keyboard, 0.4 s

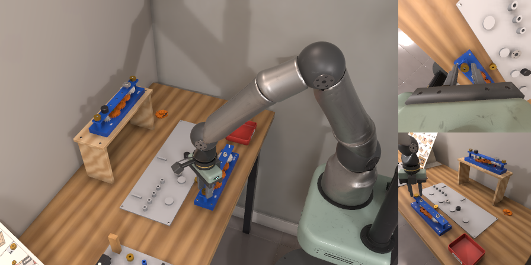R 4 958 790, 0 100 0, -56 0 83, 31. Camera 1025, -1 67 74, 100 2 0

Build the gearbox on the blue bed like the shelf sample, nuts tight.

> q48
